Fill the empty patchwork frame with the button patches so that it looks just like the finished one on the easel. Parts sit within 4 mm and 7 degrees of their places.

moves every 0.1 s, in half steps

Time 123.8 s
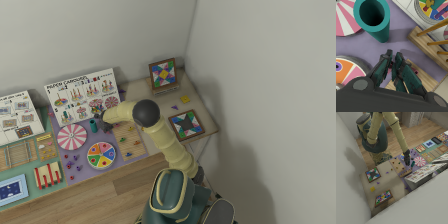C559 R440897456482597518571500571011e503746397

R558440510500498500500e562462477
R582452514e575462495
R597474518e577468512
R601492521e571476519
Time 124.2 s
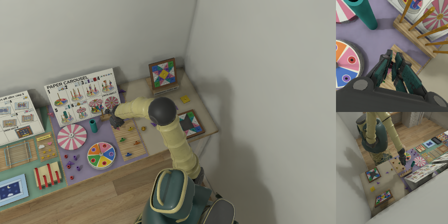C559 R458888459481597518570501571011e519738395

R603500522e570482522
R603500522e570484522
R605500521501500497500
R603502522
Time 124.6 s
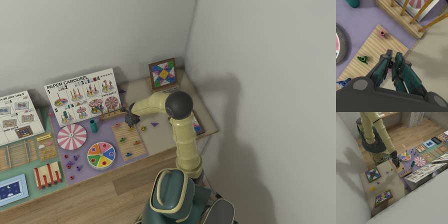C559 R481888464481597518570501572011e535734401

R603502522
R602502520
R593500518502498499500e549492501
R580500515e511492481
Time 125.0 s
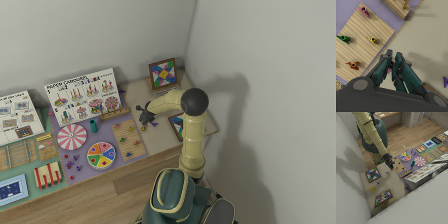C559 R502889468480596518569501572011e551732405

R576500515501500497500e484494472
R586500517e480496472
R598500520e486496480
R604498519e492498488
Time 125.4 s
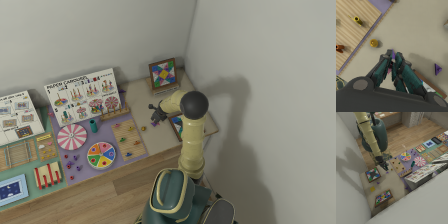C559 R522889471481597518569501572011e550731400

R603498517e495498494
R603498515e495500498
R603500515501498497500e499502507
R602510518e512506525
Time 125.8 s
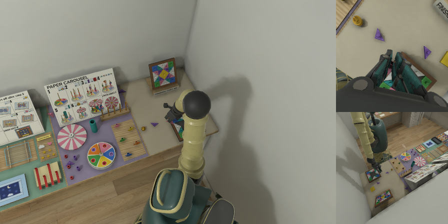C559 R544889475480596518568501573011e553731401

R591522519e522512542
R568536517e526516554
R540542510e525518557
R518536505e519514544
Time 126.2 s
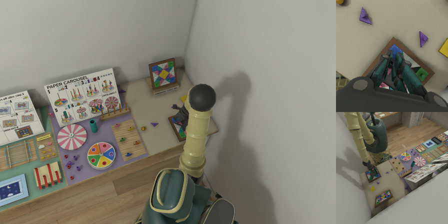C559 R557897477481597517568500573011e560733411

R505522502
hold
R499502498
hold
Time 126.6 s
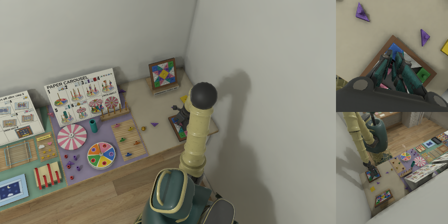C559 R557899477481597518569500573011e562735415

R500500500
R500498500
hold
hold
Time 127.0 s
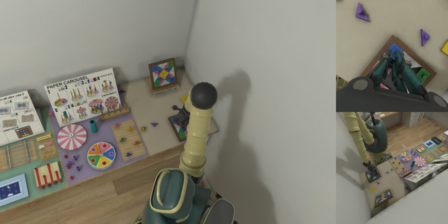C559 R557899477481597518569500573011e562735415

R500496500
hold
hold
hold
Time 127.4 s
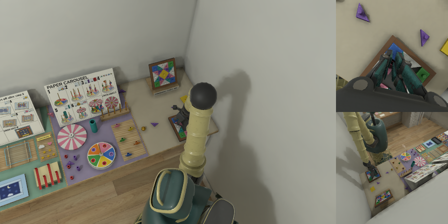C559 R557898478481597518569500573011e561734414

hold
R500504500
R500508500
R500508500
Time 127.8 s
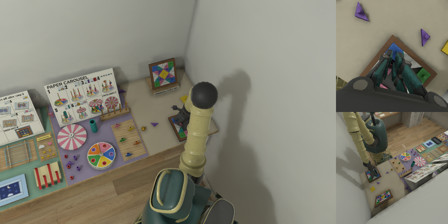C559 R557899478481597518569500573011e563735416

R500506500
R497506499e497504508
R498506501e495504509
R497506499e496502506
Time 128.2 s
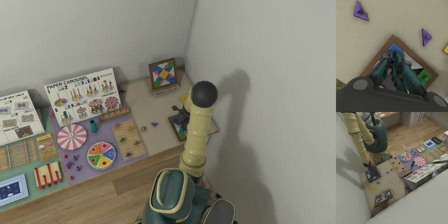C559 R557901478481597518569500573011e563736417

R496504497e492502506
R493502499e485502505
R489502501e481502502
R493502499e483502501
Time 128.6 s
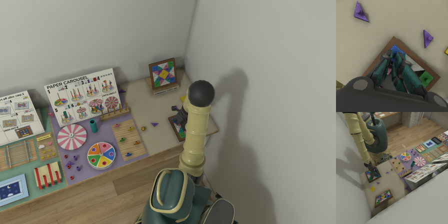C559 R556902478482597518569500573011e560736418

R498502496500500500514e488502503
R501502497500500500508e493502503
Re498502501
hold
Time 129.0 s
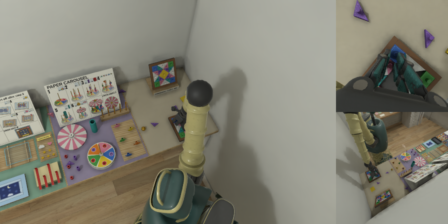C559 R556902478482597518569500573019e558737419

hold
hold
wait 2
R499486498e464496486
R500470500500500500506e424494470
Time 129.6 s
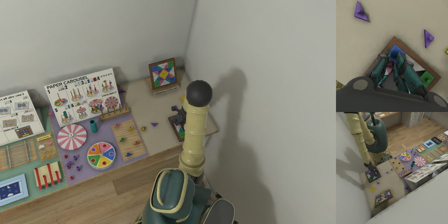C559 R556901478481597518569500573019e555736417

R496452500e388496451
R488438499501500502500e366504437
R464430499503500505500e348514422
R438426501505502506500e364518410
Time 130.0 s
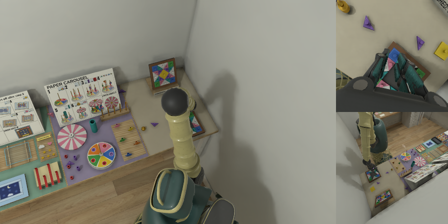C559 R552888478480596519569500573025e527737404

R421430502508504507500e413508406
R418436504509504509500e451500410
R418442504510504511500e469500415
R415446503510504511500e475502419
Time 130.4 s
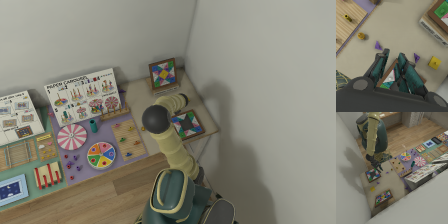C559 R535874479475593526571499571025e512738384

R421450502510504511500e479504428
R430454502509502509500e486502438
R441462502506502508500e511492453
R453470503505502506500e535484466
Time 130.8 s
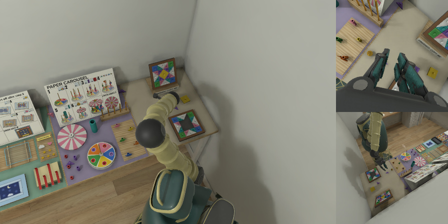C559 R519864479471590532573499569025e508739370

R468478502e539484479
R478484500503500505500e532488487
R487492500502500504500e517492494
hold
